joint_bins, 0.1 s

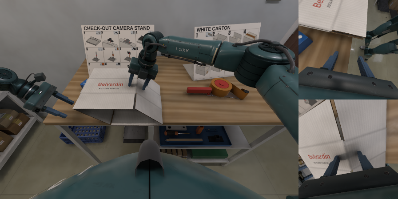R joints 88 9 -93 67 -80 69 -123, 532 55 978, 2 34 -94, -1 -94 -34, 56. L joints 57 74 -69 86 124 -74 -90, 428 349 938, 1 -65 -76, -100 1 -2, 60. Torso joints 427. Base. Head 0 48. Camera 102 -3 1354, 67 0 -74, 0 -100 0

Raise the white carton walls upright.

135 140 139 140 134 128 126 130 129 128 128 128 127 128 129 139 128 128 128 128 128 128
